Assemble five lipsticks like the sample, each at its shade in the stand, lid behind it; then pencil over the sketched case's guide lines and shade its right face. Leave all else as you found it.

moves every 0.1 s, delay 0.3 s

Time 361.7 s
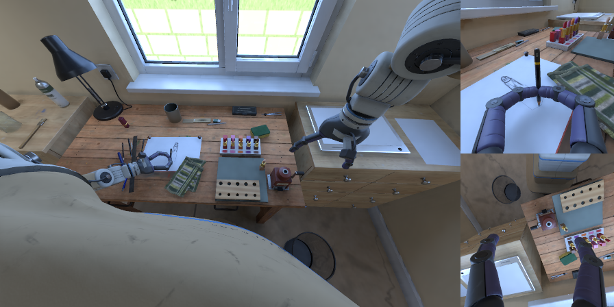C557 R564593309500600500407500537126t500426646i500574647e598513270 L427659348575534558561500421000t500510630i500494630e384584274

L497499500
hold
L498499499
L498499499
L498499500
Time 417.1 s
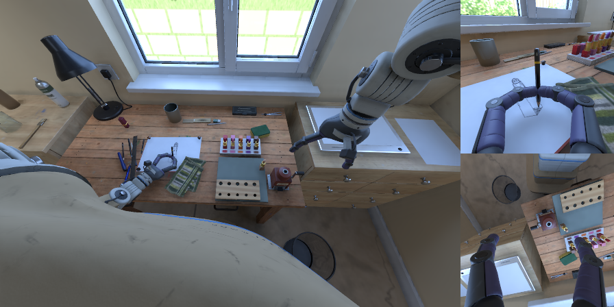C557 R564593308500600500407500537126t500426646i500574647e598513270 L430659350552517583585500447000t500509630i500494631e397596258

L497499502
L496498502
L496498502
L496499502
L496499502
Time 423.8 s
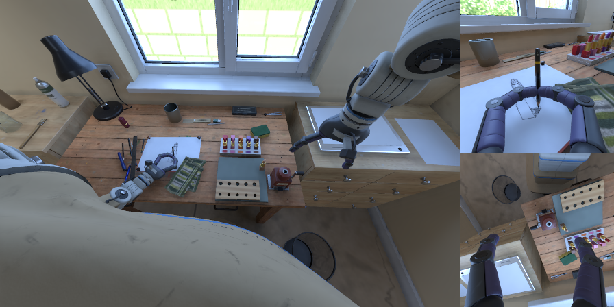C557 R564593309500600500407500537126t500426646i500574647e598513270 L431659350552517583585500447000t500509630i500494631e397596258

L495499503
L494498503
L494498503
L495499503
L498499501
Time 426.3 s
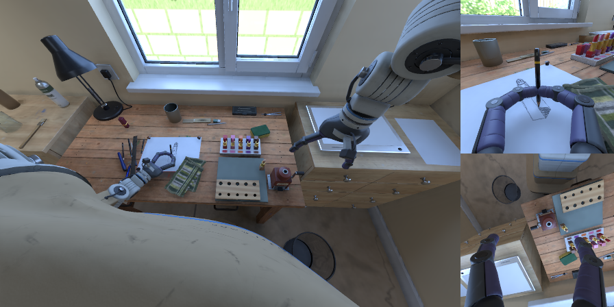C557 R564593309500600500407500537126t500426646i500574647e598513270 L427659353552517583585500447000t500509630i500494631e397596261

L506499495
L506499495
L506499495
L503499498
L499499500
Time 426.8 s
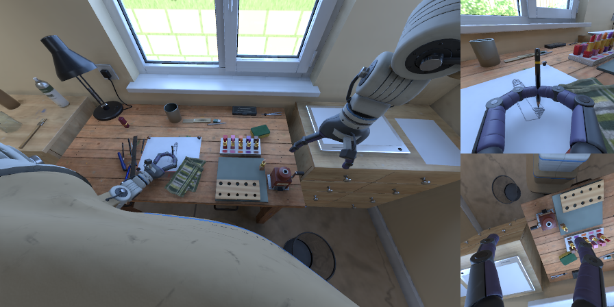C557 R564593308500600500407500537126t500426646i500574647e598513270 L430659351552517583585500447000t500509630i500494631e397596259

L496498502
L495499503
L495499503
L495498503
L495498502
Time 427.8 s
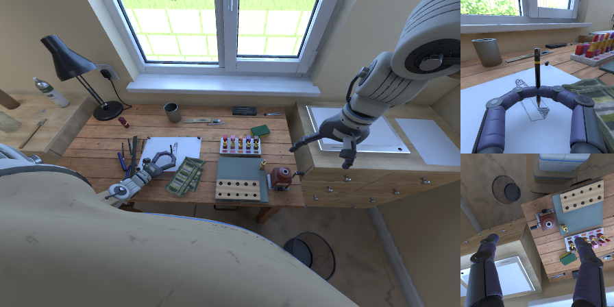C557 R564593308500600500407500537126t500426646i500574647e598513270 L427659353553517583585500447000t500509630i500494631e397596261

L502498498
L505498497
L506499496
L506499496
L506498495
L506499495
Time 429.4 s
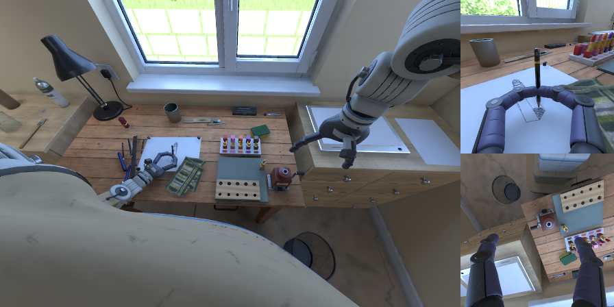C557 R564593309500600500407500537126t500426646i500574647e598513270 L429659352553517583585500447000t500509630i500494631e397596260

L500498499
L503498498
L505498497
L506499496
L506499495
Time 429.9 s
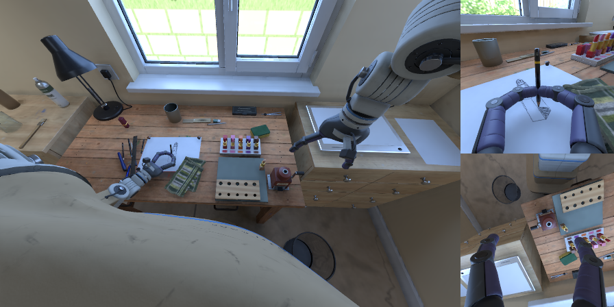C557 R564593309500600500407500537126t500426646i500574647e598513270 L427659353552518583585500447000t500509630i500494631e397596261

L506499495
L506499495
L505499496
L501499499
L498499501
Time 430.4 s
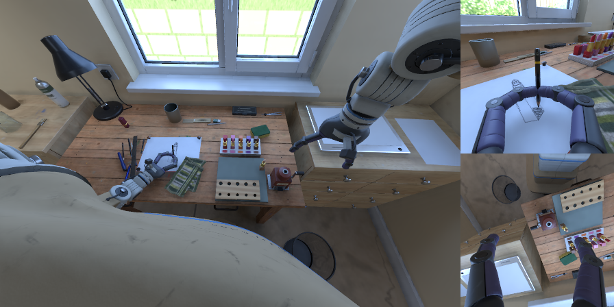C557 R564593308500600500407500537126t500426646i500574647e598512270 L430659352552517583585500447000t500509630i500494631e398596259

L496499503
L494498503
L494498503
L494499503
L495499503
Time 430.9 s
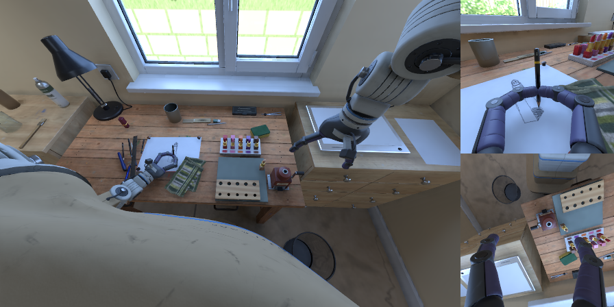C557 R564593309500600500407500537126t500426646i500574647e598513270 L430659352553517583585500447000t500509630i500494631e398597260

L496498501
L500498499
L504498498
L506499496
L506499496
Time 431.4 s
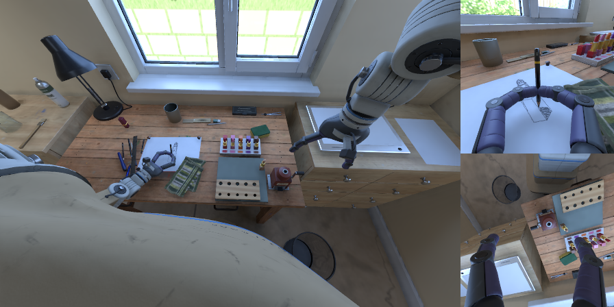C557 R564593309500600500407500537126t500426646i500574647e598513270 L427659354552518583585500447000t500509630i500494631e397596261

L506498495
L506499495
L505499496
L504499497
L501499499
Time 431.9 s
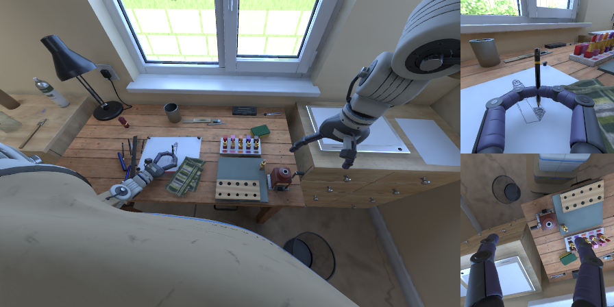C557 R564593308500600500407500537126t500426646i500574647e598513270 L430659352552518583585500447000t500509630i500494631e398596260

L498499501
L496499502
L494498503
L494499503
L495499503
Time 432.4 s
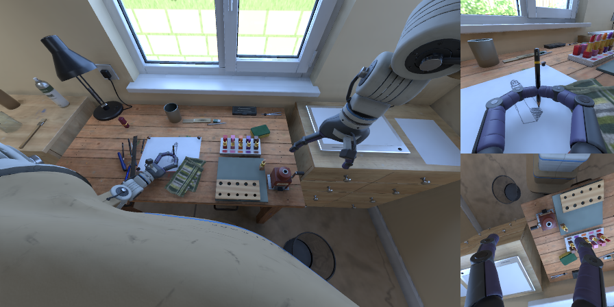C557 R564593309500600500407500537126t500426646i500574647e598513270 L430659352553517583585500447000t500509630i500494631e398597259

L495498502
L496498501
L498499501
hold
hold
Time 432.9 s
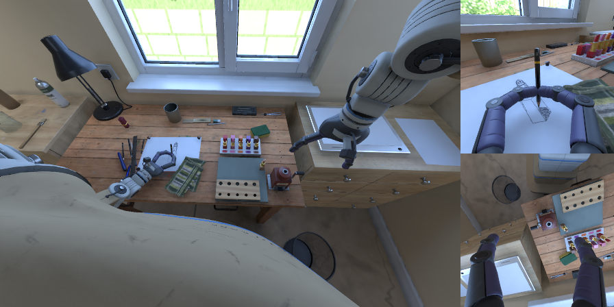C557 R564593309500600500407500537126t500426646i500574647e598513270 L427659354552518583585500447000t500509630i500494631e397596261

hold
L502498498
L504499497
L506499496
L506499495
L506499495
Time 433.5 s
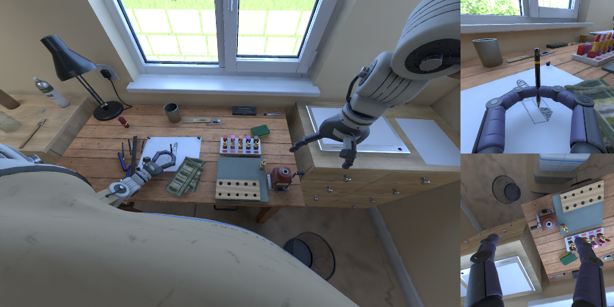C557 R564593309500600500407500537126t500426646i500574647e598513270 L427659354552518583585500447000t500509630i500494631e397596262

L506499495
L506499495
L506499495
L504499497
L499499500
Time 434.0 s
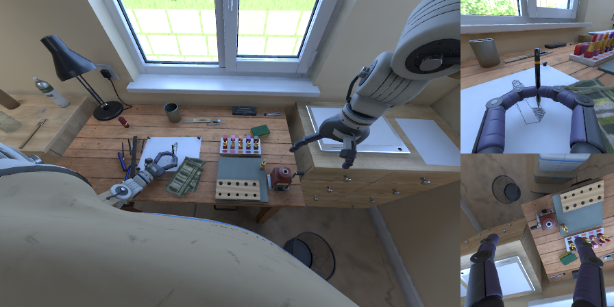C557 R564593308500600500407500537126t500426646i500574647e598513270 L430659352552517583585500447000t500509630i500494631e398597260

L496499502
L495498503
L494499503
L494499503
L495498503
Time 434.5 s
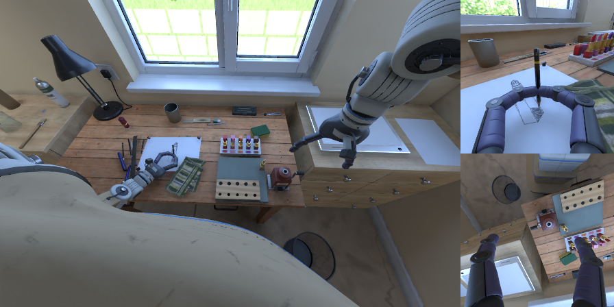C557 R564593309500600500407500537126t500426646i500574647e598513270 L430659353553517583585500447000t500509630i500494631e398597260

L495498503
L498499501
L502499498
L505498495
L506498495
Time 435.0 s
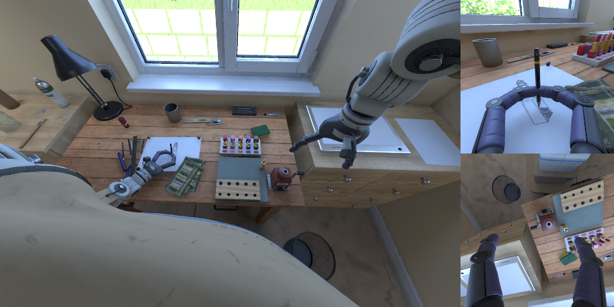C557 R564593309500600500407500537126t500426646i500574647e598513270 L427659355552517583585500447000t500509630i500494631e397596262

L507499495
L506499496
L506499495
L506499495
L503499497
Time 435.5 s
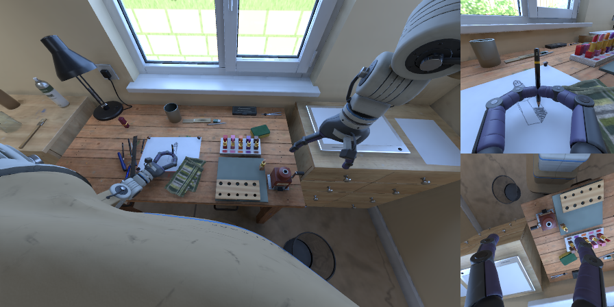C557 R564593308500600500407500537126t500426646i500574647e598513270 L430659353552517583585500447000t500509630i500494631e398597260

L499499500
L496499502
L494499503
L494499503
L494498503
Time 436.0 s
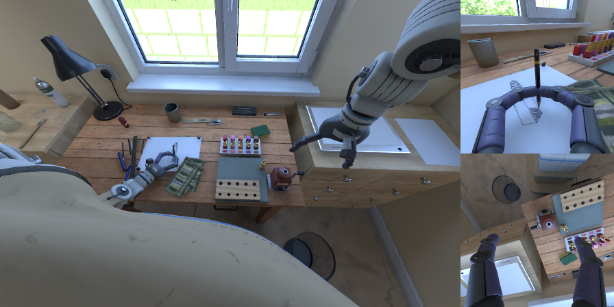C557 R564593309500600500407500537126t500426646i500574647e598513270 L431659352553517583585500447000t500509630i500494631e398597259

L494498503
L494499503
L497498501
L502498498
L505498497
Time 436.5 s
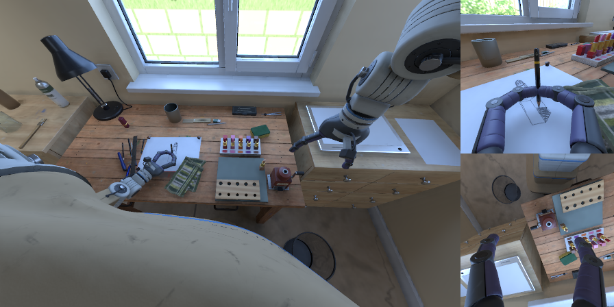C557 R564593309500600500407500537126t500426646i500574647e598513270 L428659354553517583585500447000t500509630i500494631e398597261

L506499496
L506499495
L507498495
L506499495
L506499496
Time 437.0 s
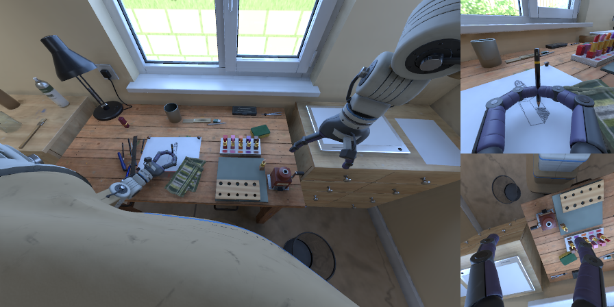C557 R564593308500600500407500537126t500426646i500574647e598513270 L429659354552517583585500447000t500509630i500494631e398597261

L503499497
L499499500
L495499502
L494499503
L494498503
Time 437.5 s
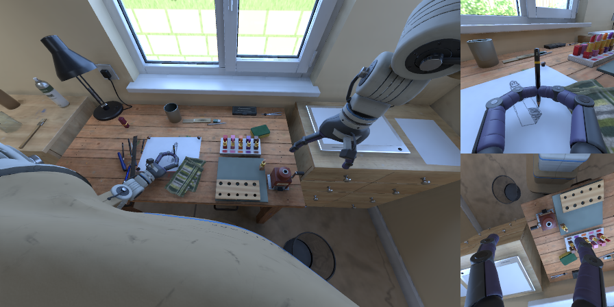C557 R564593308500600500407500537126t500426646i500574647e598513270 L431659352552517583585500447000t500509630i500494631e398597259

L494498503
L494499503
L496498503
L497498501
hold
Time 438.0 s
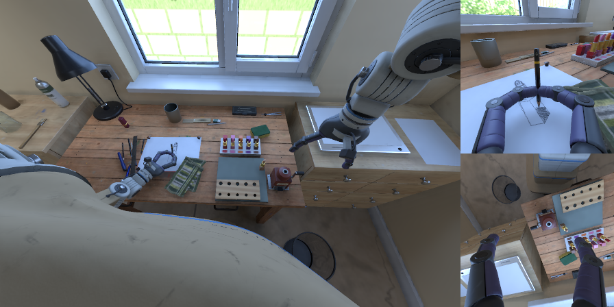C557 R564593309500600500407500537126t500426646i500574647e598513270 L428659354553517583585500447000t500509630i500494631e398597261

hold
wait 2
L503499498
L506499496
L507499495
L506499495
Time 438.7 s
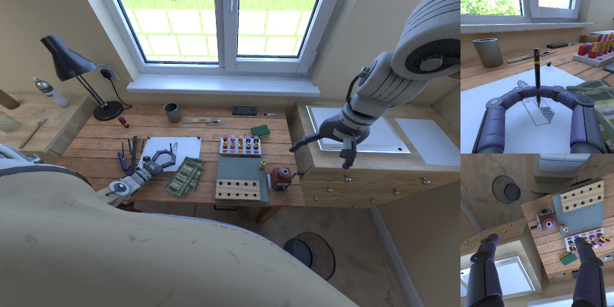C557 R564593308500600500407500537126t500426646i500574647e598513270 L427659355552517583585500447000t500509630i500494631e398596262

L506499496
L506499496
L506499495
hold
L501499499
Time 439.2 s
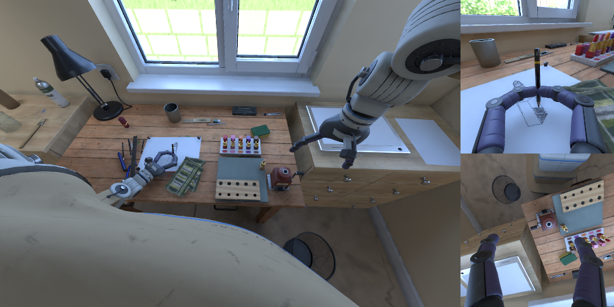C557 R564593308500600500407500537126t500426646i500574647e598513270 L430659353552517583585500447000t500509630i500494631e398597260

L497499502
L495498503
L494498503
L494499503
L495499503
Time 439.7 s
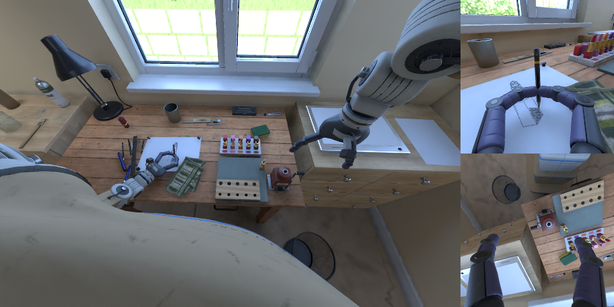C557 R564593309500600500407500537126t500426646i500574647e598513270 L431659353553517583585500447000t500509630i500494631e398597260

L495498503
L496498502
L500499499
L504499497
L506498496
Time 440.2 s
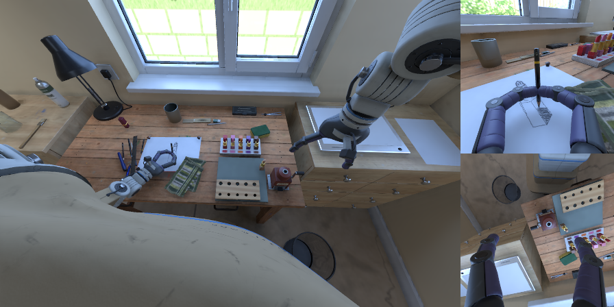C557 R564593309500600500407500537126t500426646i500574647e598513270 L428659355553517583585500447000t500509630i500494631e398597262

L506498495
L506499495
L506499495
L506499495
L505499496
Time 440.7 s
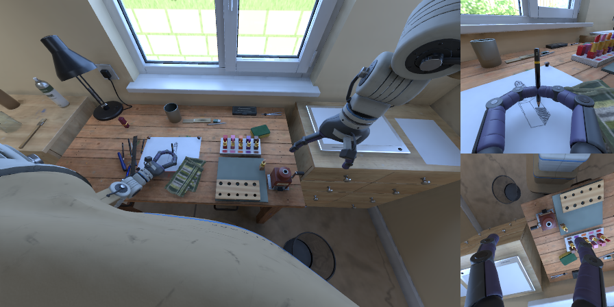C557 R564593308500600500407500537126t500426646i500574647e598513270 L429659354552518583585500447000t500509630i500494631e398597261

L501499499
L498499501
L496499503
L494498503
L494498503
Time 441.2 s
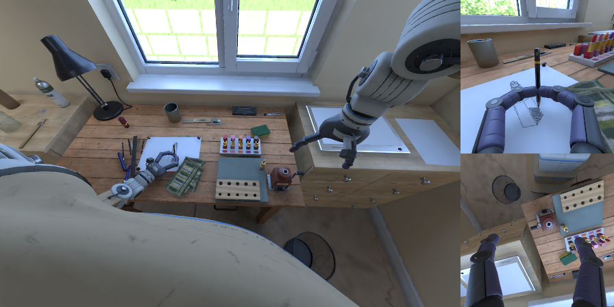C557 R564593309500600500407500537126t500426646i500574647e598513270 L431659353552517583585500447000t500509630i500494631e399597260

L494499503
L495499503
L496498502
L500498499
L504499497
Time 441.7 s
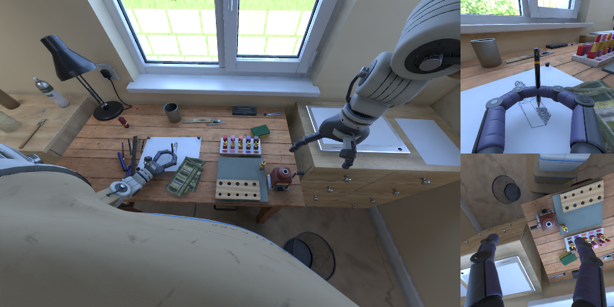C557 R564593308500600500407500537126t500426646i500574647e598513270 L428659355553517583585500447000t500509630i500494631e398597262

L506498496
L506498495
L506499495
L506499496
L506499496
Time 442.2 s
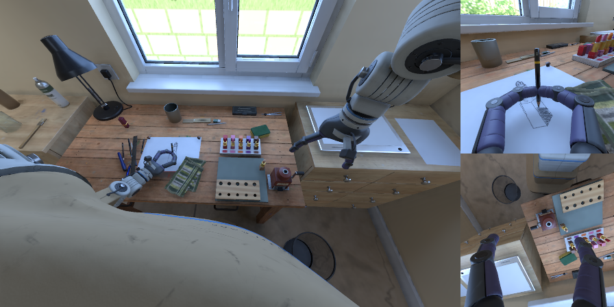C557 R564593308500600500407500537126t500426646i500574647e598513270 L429659355553517583585500447000t500509630i500494631e398597262

L505499496
L501499498
L497499501
L495499503
L494498503
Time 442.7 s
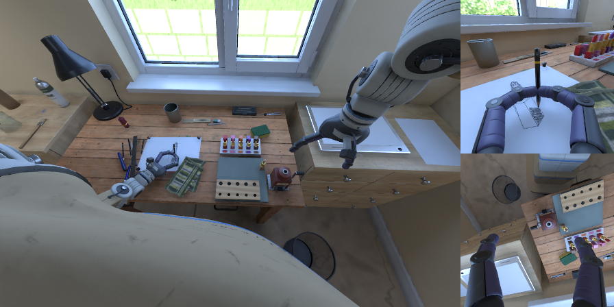C557 R564593308500600500407500537126t500426646i500574647e598513270 L431659353552517583585500447000t500509630i500494631e399597260

L494498503
L494499503
L495499502
L496498501
hold
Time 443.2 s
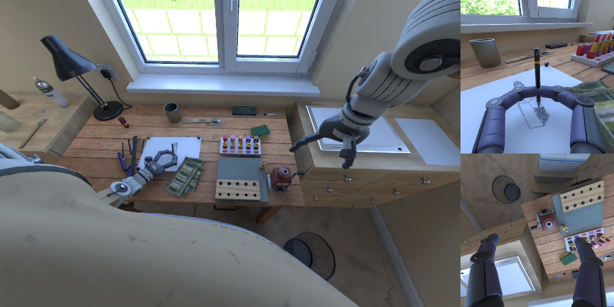C557 R564593309500600500407500537126t500426646i500574647e598513270 L429659355552517583585500447000t500509630i500494631e398597262

Li500520485
hold
hold
hold
L502499499
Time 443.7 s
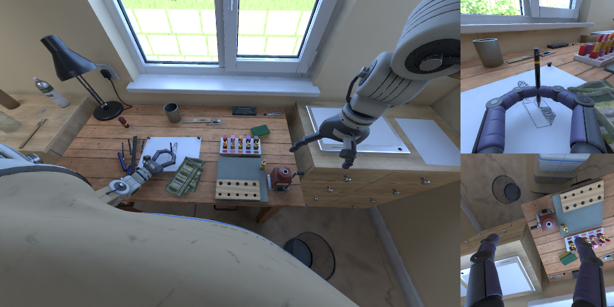C557 R564593309500600500407500537126t500426646i500574647e598513270 L427659356552517583585500447000t500509630i500494631e398597263

L504499498
L506499496
L506499495
L505499495
L505499496
L506499496
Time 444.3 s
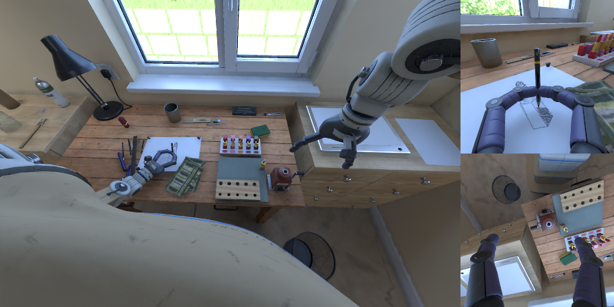C557 R564593308500600500407500537126t500426646i500574647e598512270 L428659355552517583585500447000t500509630i500494631e398597262

L506499495
L503499497
L499499500
L496499502
L494498503
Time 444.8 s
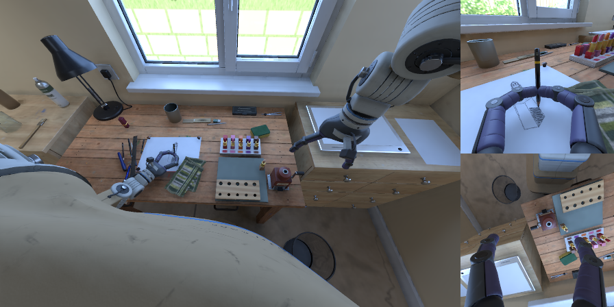C557 R564593308500600500407500537126t500426646i500574647e598513270 L431659354552517583585500447000t500509630i500493631e399597260

L494498503
L494499503
L495499503
L495498502
hold
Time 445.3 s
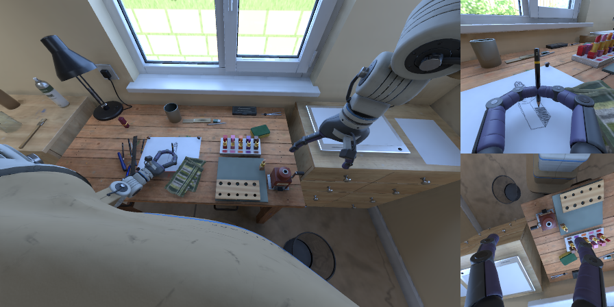C557 R564593309500600500407500537126t500426646i500574647e598513270 L429659355553517583585500447000t500509630i500494631e398597262

L501499499
L505499497
L507498495
L507498495
L506499495
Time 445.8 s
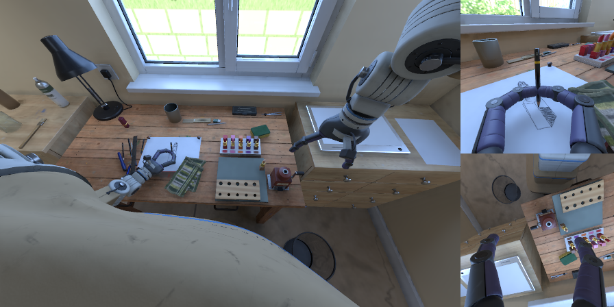C557 R564593308500600500407500537126t500426646i500574647e598513270 L427659356552517583585500447000t500509630i500494631e398597263

L506499495
L506499495
hold
L499499500
L496499502
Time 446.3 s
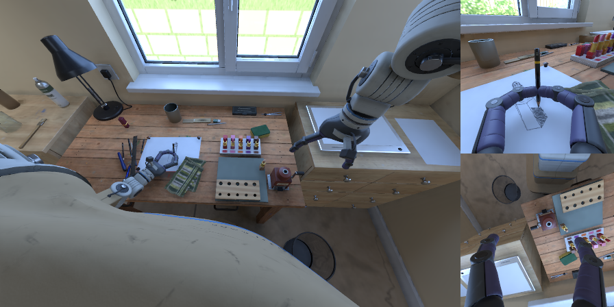C557 R564593308500600500407500537126t500426646i500574647e598513270 L431659354552517583585500447000t500509630i500494631e399597261

L495499503
L494499503
L494498503
L494498503
L494499503
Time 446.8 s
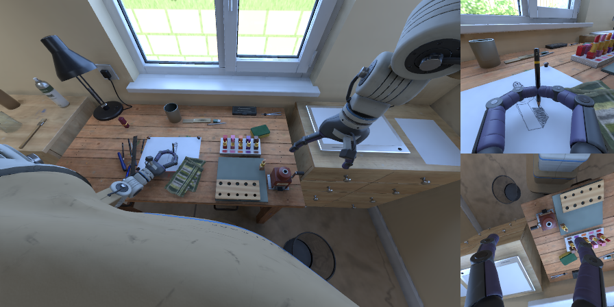C557 R564593309500600500407500537126t500426646i500574647e598513270 L429659355553517583585500447000t500509630i500494631e399597262

hold
L502498498
L505498496
L506498496
L506499496
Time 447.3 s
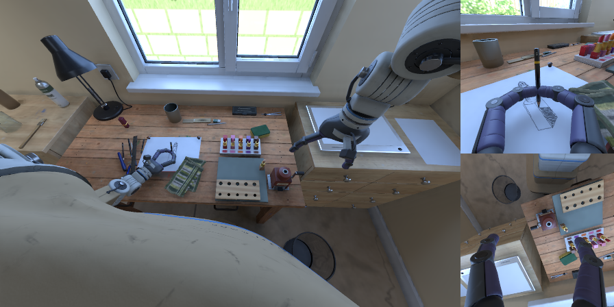C557 R564593309500600500407500537126t500426646i500574647e598512270 L427659357553517583585500447000t500509630i500494631e398597264

L506499496
L506499495
L507499495
L504499497
L499499500
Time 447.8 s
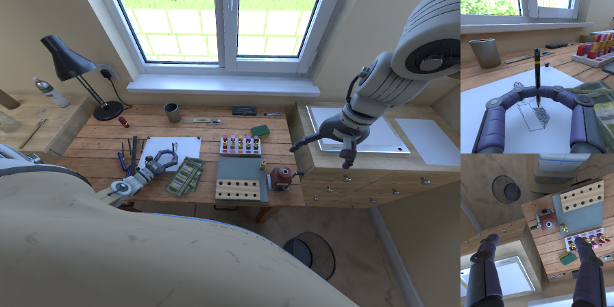C557 R564593308500600500407500537126t500426646i500574647e598512270 L430659355552517583585500447000t500509630i500493631e399597262

L496499502
L494499502
L493498503
L494498503
L495499503
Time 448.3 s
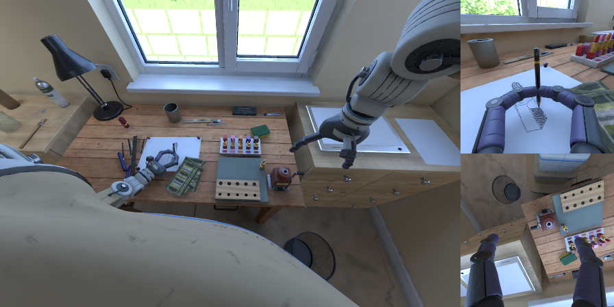C557 R564593309500600500407500537126t500426646i500574647e598513270 L430659355553517583585500447000t500509630i500494631e399597262

L496498502
L497498501
hold
hold
hold
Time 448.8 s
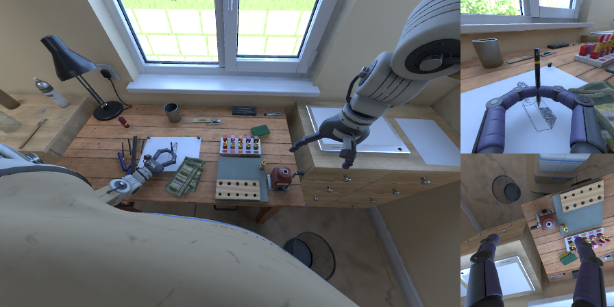C557 R564593309500600500407500537126t500426646i500574647e598513270 L427659357552517583585500447000t500509630i500494631e399597264

L501499498
L504499497
L506499496
L506499495
L506499495
L506499495
L506499496
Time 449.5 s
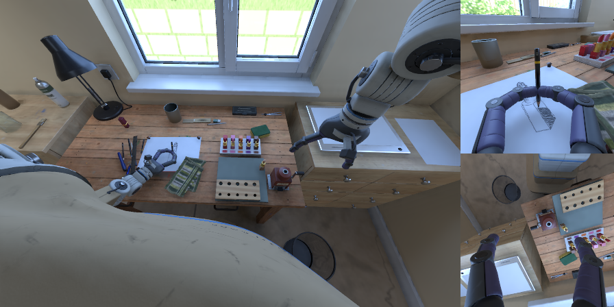C557 R564593308500600500407500537126t500426646i500574647e598512270 L428659356552517583585500447000t500509630i500493631e399597263

L506498496
L503499497
L499499500
L496499502
L494498503
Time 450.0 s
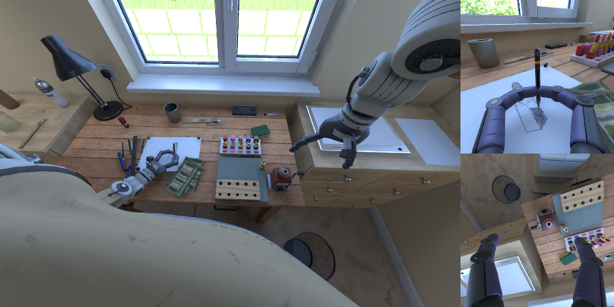C557 R564593309500600500407500537126t500426646i500574647e598513270 L431659355553518583585500447000t500509630i500494631e399597261

L494498503
L494499503
L495499503
L495498503
hold
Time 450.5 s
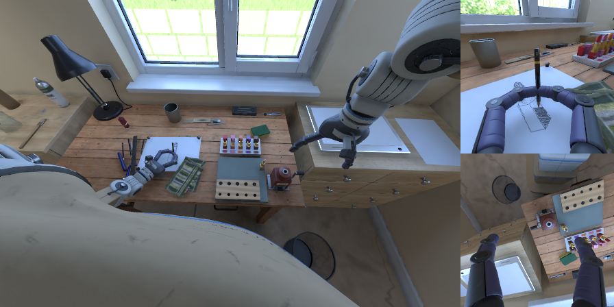C557 R564593309500600500407500537126t500426646i500574647e598513270 L429659356552517583585500447000t500509630i500494631e399597263

L502499498
L505499496
L507498495
L507498495
L506499495
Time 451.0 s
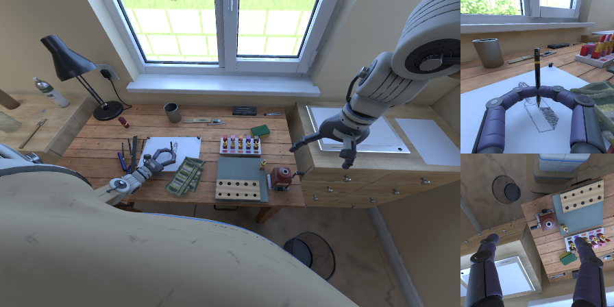C557 R564593308500600500407500537126t500426646i500574647e598512270 L427659357552517583585500447000t500509630i500494631e399597264

L506499496
L506499495
L503498497
L499499500
L496499502
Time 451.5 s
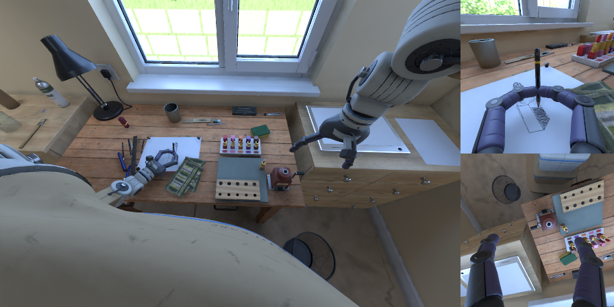C557 R564593308500600500407500537126t500426646i500574647e598512270 L430659356552517583585500447000t500509630i500493631e399598262

L495498503
L494498503
L494499503
L495499503
L495498502
